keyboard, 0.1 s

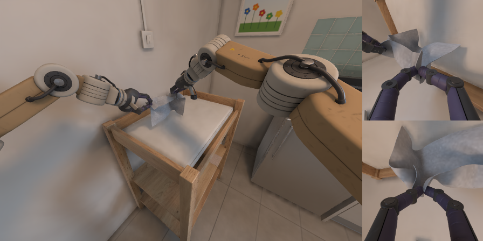R -27 216 596, -43 63 65, -84 0 -55, 0, tips 0 -6 146, 0 8 147. L -149 247 495, 39 56 73, -52 79 -33, 0, tips 0 1 142, 0 -11 148. Head -10 33. Camera 1304, 0 55 83, 100 0 0

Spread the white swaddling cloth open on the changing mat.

R> d5 f10 s4 k1 q4 l1 L> d9 f10 s11 k1 j1
